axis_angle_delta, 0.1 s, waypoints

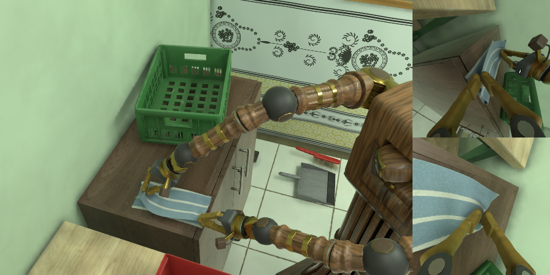R 719 -387 45, 56 -28 -78, 53 -60 60, 2. L 606 -209 37, 53 -73 -42, 24 -34 91, 1. Camera 860 368 1048, -29 -63 -72, -90 43 -1

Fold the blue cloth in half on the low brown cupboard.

right position: 0.1 0.0 -0.8; rotation: 0.44 0.77 0.46 0.8; gripper: 0.0
left position: 0.1 0.1 -0.6; rotation: 0.18 0.51 0.84 0.9; gripper: 0.0
